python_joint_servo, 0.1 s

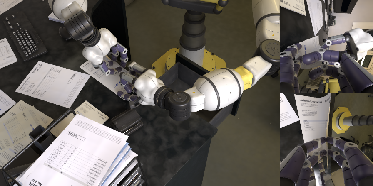R joints 118 26 -108 73 -45 98 68, 718 -191 821, -36 17 -92, -84 36 40, 0, tips 29 -12 236, 29 11 236, -29 13 237, -29 -11 236. L joints 87 14 -79 55 -22 75 -82, 789 -133 855, -39 -90 -17, -6 -16 98, 45, tips 29 -41 152, 29 -112 237, -29 -112 236, -29 -36 161. Torso joints 319. Camera 1645 353 1938, -56 -26 -78, -36 93 -6
right.servo_j([2.063, 0.454, -1.890, 1.276, -0.793, 1.711, 1.193])
right.gripper.move(0.000)
right.move_thumb(0.029, -0.012, 0.236)
right.move_index(0.029, 0.011, 0.236)
right.move_middle(-0.029, 0.013, 0.237)
right.move_ring(-0.029, -0.011, 0.236)
left.servo_j([1.527, 0.247, -1.373, 0.963, -0.391, 1.302, -1.432])
left.gripper.move(0.045)
left.move_thumb(0.029, -0.041, 0.152)
left.move_index(0.029, -0.112, 0.237)
left.move_middle(-0.029, -0.112, 0.236)
left.move_ring(-0.029, -0.036, 0.161)
torso.move(0.319)

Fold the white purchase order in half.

right.servo_j([1.984, 0.392, -1.889, 1.072, -0.743, 1.829, 1.100])
right.move_thumb(0.029, 0.004, 0.229)
right.move_index(0.029, -0.009, 0.226)
right.move_middle(-0.029, -0.009, 0.227)
right.move_ring(-0.029, 0.009, 0.227)
left.servo_j([1.523, 0.246, -1.372, 0.961, -0.391, 1.302, -1.437])
left.gripper.move(0.051)
left.move_index(0.029, -0.117, 0.235)
left.move_middle(-0.029, -0.117, 0.235)
